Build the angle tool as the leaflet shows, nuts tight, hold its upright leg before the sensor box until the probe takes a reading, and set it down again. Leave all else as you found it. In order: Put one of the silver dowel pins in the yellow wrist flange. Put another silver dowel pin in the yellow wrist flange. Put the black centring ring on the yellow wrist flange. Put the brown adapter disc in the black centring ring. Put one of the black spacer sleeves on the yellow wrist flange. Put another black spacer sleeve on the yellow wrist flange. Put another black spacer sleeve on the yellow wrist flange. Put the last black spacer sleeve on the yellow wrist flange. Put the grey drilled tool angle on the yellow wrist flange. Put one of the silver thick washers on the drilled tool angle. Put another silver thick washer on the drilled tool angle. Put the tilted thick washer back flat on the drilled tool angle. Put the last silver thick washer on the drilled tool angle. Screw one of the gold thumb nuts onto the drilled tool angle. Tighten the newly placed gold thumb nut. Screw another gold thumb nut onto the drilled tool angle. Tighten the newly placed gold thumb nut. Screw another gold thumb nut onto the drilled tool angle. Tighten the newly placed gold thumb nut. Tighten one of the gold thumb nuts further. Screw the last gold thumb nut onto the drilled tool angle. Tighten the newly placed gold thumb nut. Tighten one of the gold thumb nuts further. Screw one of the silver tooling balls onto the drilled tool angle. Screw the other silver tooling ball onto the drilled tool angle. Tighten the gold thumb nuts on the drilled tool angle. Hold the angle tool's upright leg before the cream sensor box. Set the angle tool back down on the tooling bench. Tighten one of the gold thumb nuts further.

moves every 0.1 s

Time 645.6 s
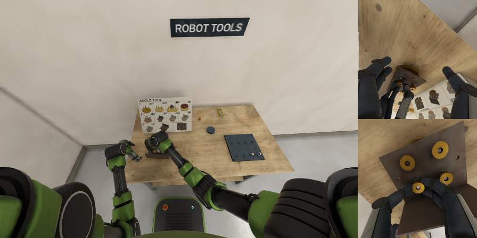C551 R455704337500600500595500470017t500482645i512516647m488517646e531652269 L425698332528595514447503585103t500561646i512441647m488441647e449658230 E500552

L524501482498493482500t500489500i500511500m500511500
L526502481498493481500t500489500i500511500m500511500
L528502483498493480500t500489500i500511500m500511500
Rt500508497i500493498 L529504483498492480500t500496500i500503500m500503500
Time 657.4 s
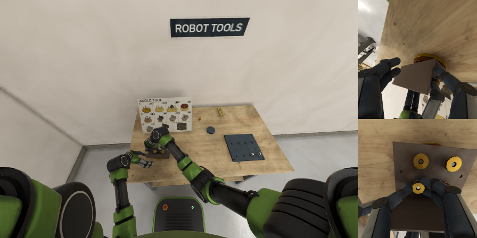C551 R455704337501600499600499509015t500483644i512515646m488516646e528650274 L446700321561577518441529575070t500544645i512458646m488458646e454655217 E500552

R501498500501533501500
R501498500501531501500
R501498500500525500500
R501498500500519500500
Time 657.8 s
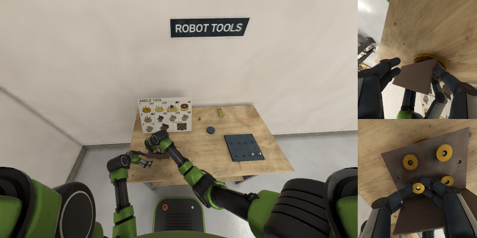C551 R455704338500600499597499477015t500483644i512515646m488516646e530652270 L446700321561577518441529575070t500544645i512458646m488458646e454655217 E500552

hold
R501498500501506500500
hold
hold
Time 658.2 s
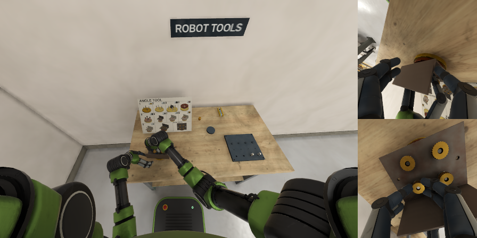C551 R455704338501600500595499470015t500483644i512515646m488516646e531652269 L446700321561577518441529575070t500544645i512458646m488458646e454655217 E500552

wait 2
Rt500510496i500492497m500492497
R501498499t500499500i500499500m500499500
Rt500498500i500501500m500501500
R501498499t500498500i500503500m500502500
Rt500497500i500504500m500503500
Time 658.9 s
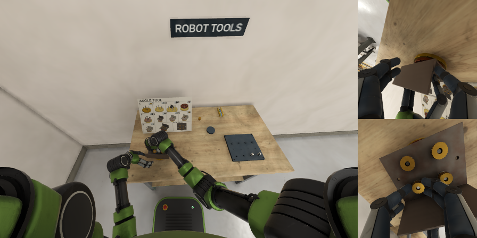C551 R455703338500600500595500469020t500481645i512517646m488519647e531652269 L446701321561577518441529575070t500544645i512458646m488458646e454655217 E500552

Rt500495500i500506500m500505500
Rm500505500
Rt500497501i500504500m500503500
hold
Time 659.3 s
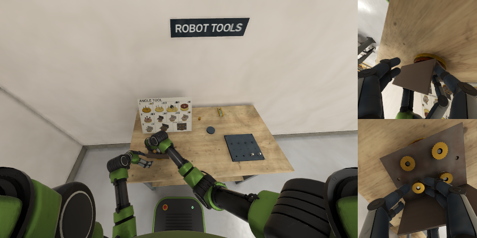C551 R455703338500600500595500470031t500476645i512523647m488524647e531652269 L446701321561577518441529575070t500544645i512458646m488458646e454655217 E500552

hold
R501500499500497500500
R501500499500491500500
R500499499500482500500
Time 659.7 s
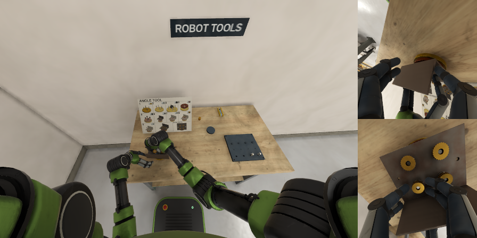C551 R455704338501600500597499474031t500475646i512524647m488524647e530652269 L446701321561577518441529575070t500544645i512458646m488458647e454655217 E500552

R500499499500473500500
R500499498500465500500
R501499498500461501500
R500499499500463501500
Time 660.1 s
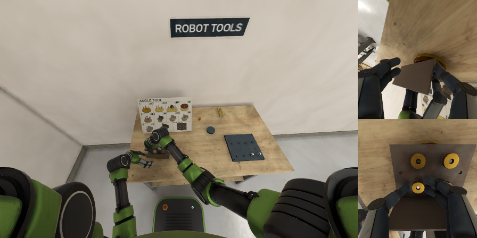C551 R455704337501600500599499511031t500475646i512524647m488524647e529650273 L446701321561577518441529575070t500544645i512458646m488458646e454655217 E500552

R501499499499469501500
R501499499499479500500
R501499499499488500500
hold
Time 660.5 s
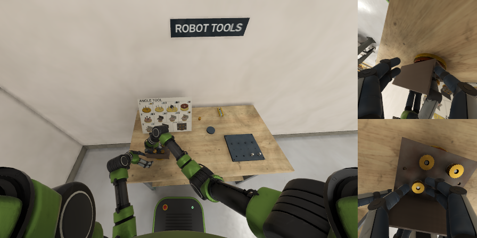C551 R455703337500600500594500533031t500475646i512524647m488524647e527648276 L446701321561577518441529575070t500544645i512458646m488458646e454655217 E500552

hold
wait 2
Rt500505500i500495500m500495500
hold
Rt500506500i500495500m500495500
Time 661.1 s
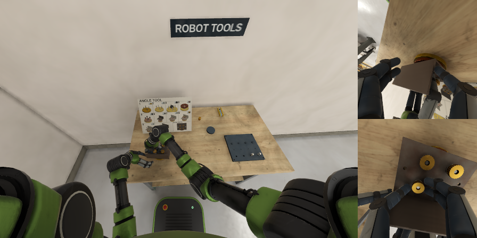C551 R455703337500600500594500534025t500479646i512521647m488520647e527648277 L446701321561577518441529575070t500544645i512458646m488458646e454655217 E500552

Rt500506500i500495500m500495500
Rt500506500i500495500m500495500
Rt500500499i500495500m500499500
Rt500505498i500497499m500496499
Rt500514494i500491496m500490496
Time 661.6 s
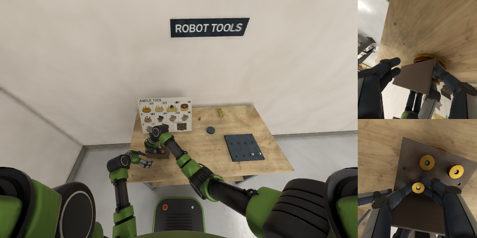C551 R455703337500600500594500534018t500482646i512517647m488518647e527648277 L446701321561577518441529575070t500544645i512458646m488458647e454655217 E500552

R501500499501502500500t500520491i500487494m500485494
R501499499501506500500t500516493i500490496m500488495
R501499499500512500500t500515494
R501499500500518500500
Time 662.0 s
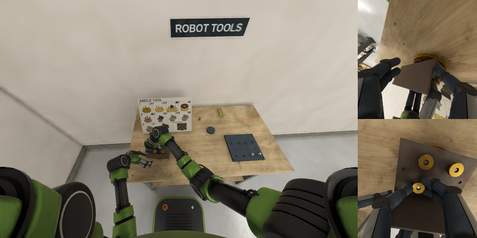C551 R455704337500600500596500527016t500483645i512516646m488517646e527649276 L446701321561577518441529575070t500544645i512458646m488458647e454655217 E500552

R501499500500525500500t500516494i500489496m500488496
R501499500500531500500
R502498500501534501500
R502499500501533501500m500487495
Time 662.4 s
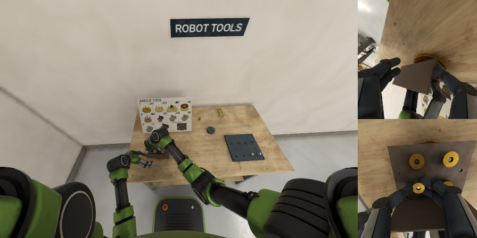C551 R455704338501600500600499495016t500483645i512516646m488517646e529650273 L446701321561577518441529575070t500544645i512458646m488458647e454655217 E500552

R502499500501528501500
R502499499500522500500t500519492i500487495m500485494
R502498499500515500500t500521490i500485494m500483493
hold
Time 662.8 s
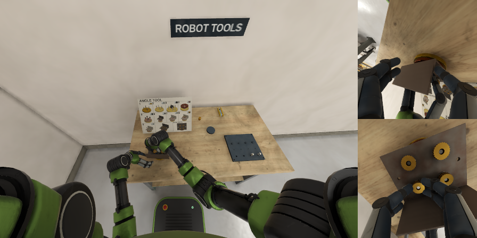C551 R455704338500600499596500471015t500484645i512515646m488516646e531652269 L446701321561577518441529575070t500544645i512458646m488458646e454655217 E500552

hold
Rm500484494
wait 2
Rt500511496i500493497m500492497
Rt500501500i500499500m500499500
Rt500499500i500501500m500501500
Rt500498500i500503500m500503500
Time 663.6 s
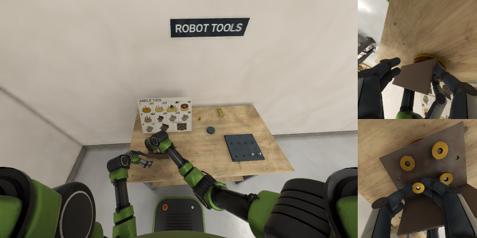C551 R455703338500600500595500470018t500481646i512516646m488518647e531652269 L446700321561577518441529575070t500544645i512458646m488458646e454655217 E500552

R501499499t500497500i500504500m500504500
Rt500495500i500506500m500506500
Rt500495499i500505500m500504500
Rt500497500
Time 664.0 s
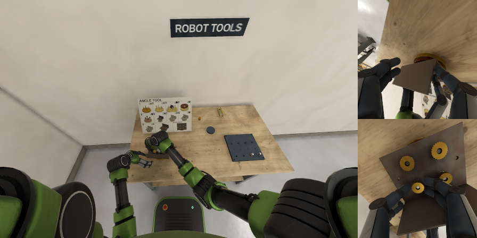C551 R455703338500600500595500470029t500477645i512522646m488523647e531652269 L446701321561577518441529575070t500544645i512458646m488458646e454655217 E500552

Ri500502500m500501500
hold
R501500499500497500500
R500500499500492500500
R500500499500483500500
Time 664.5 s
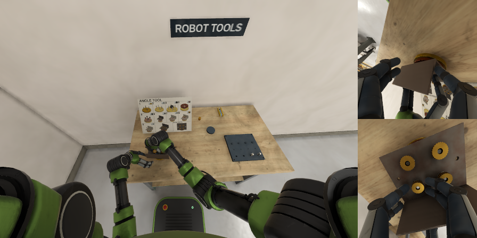C551 R455703338500600500596500471031t500475646i512524646m488524647e531652269 L446701321561577518441529575070t500544645i512458646m488458646e454655217 E500552

R500500499500473500500
R501499499500465500500
R501499499500461500500
R500498499500463501500
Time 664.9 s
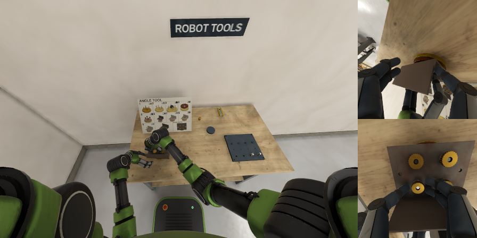C551 R455704338501600500600499505031t500475646i512524646m488524647e529650273 L446701321561577518441529575070t500544645i512458646m488458647e454655217 E500552

R500499498500469501500
R500499498500478501500
R501499498
hold
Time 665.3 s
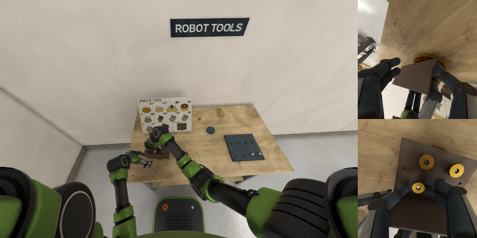C551 R455704337500600500594500533031t500475646i512524646m488524647e527648276 L446701321561577518441529575070t500544645i512458646m488458646e454655217 E500552

hold
hold
hold
Rt500505500i500496500m500495500
hold
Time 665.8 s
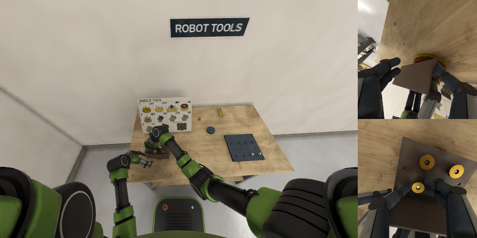C551 R455703337500600500594500534029t500476646i512523646m488523647e527648276 L446701321561577518441529575070t500544645i512458646m488458646e454655217 E500552

Rt500505500i500496500m500495500
Rt500505500i500496500m500495500
Rt500505500i500496500m500495500
Rt500500499i500496500m500495500
Rt500500499i500495500m500500499
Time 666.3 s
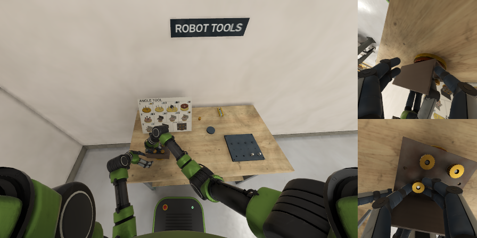C551 R455703337500600500594500534019t500482646i512518647m488517647e527648277 L446701321561577518441529575070t500544645i512458646m488458647e454655217 E500552

Rt500509497i500495499m500493498
R501499499500502500500t500518493i500490496m500488495
R500499500500506500500t500521492i500488495m500485495
R501499500500512500500t500516494i500490496m500488496
R501499500500518500500
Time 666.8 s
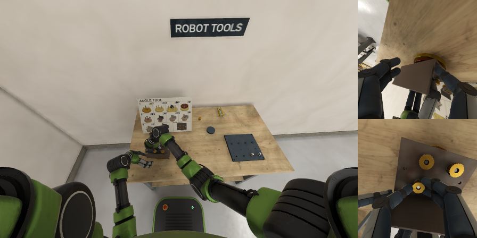C551 R455704337500600500596500529016t500483645i512516646m488516647e527649276 L446701321561577518441529575070t500544645i512458646m488458646e454655217 E500552

R501499501500525500500
R501499501500531500500
R501498501500534500500
R502498501501533500500m500487495
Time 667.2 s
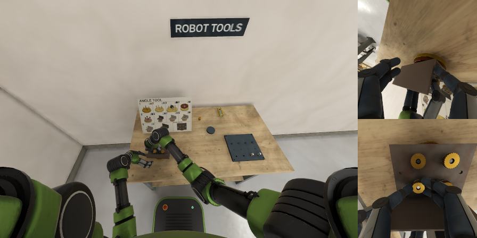C551 R455704338501600499600499499016t500483645i512516646m488516647e529650273 L446700321561577518441529575070t500544645i512458646m488458646e454655218 E500552

R502498500501528501500
R502498500501522501500t500517493i500489495m500486494
R502498500501515500500t500519492i500487495m500484494
Rt500521491i500486494m500483493
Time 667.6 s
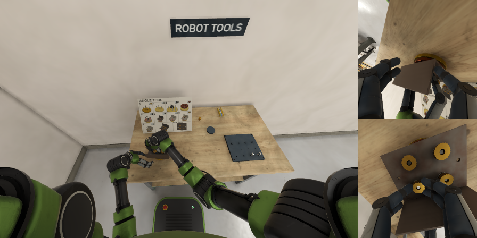C551 R455704338500600500596500473016t500483645i512516646m488516647e531652269 L446701321561577518441529575070t500544645i512458646m488458646e454655217 E500552

hold
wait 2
Rt500516494i500490496m500487495
R501499500t500505498i500496499m500495499
Rt500499500i500501500m500501500
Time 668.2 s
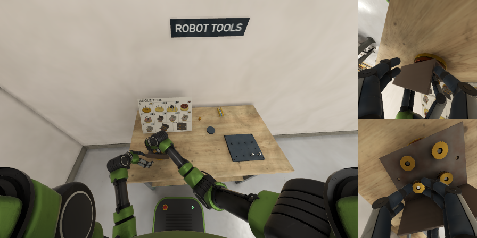C551 R455704338501600500595499469016t500483645i512516646m488517647e531652269 L446700321561577518441529575070t500544645i512458646m488458646e454655217 E500552

R501500500t500498500i500502500m500502500
Rt500497500i500503500m500503500
Rt500496500i500504500m500504500
Rt500495500i500505500m500506499
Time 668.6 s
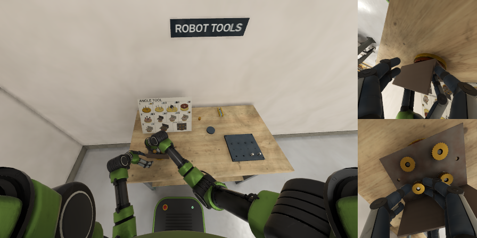C551 R455704338501600500595499470025t500478645i512520646m488521647e530652269 L446701321561577518441529575070t500544645i512458646m488458647e454655217 E500552

Rt500496500i500505500
Rm500502500
hold
R501499499500499501500
R501499498500494501500
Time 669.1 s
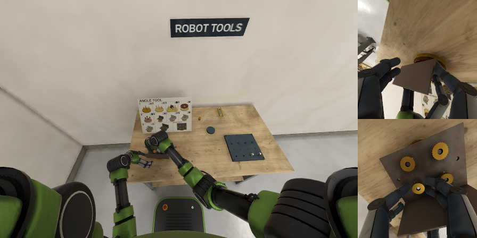C551 R455704338500600500595500470031t500475645i512524646m488524647e530652269 L446700321561577518441529575070t500544645i512458646m488458646e454655217 E500552

R501499498500487500500
R501500498500476500500
R500499498500467500500
R500499498500460500500
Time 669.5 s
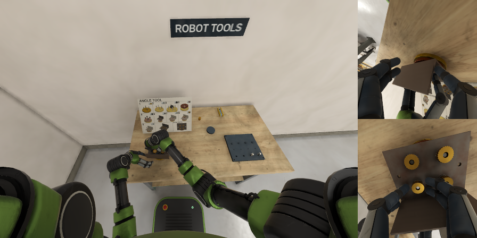C551 R455704338500600500599500485031t500475645i512524646m488524647e530651271 L446700321561577518441529575070t500544645i512458646m488458646e454655217 E500552

R500499498500458500500
R500499498500463500500
R500498499499472501500
R501498499499483501500
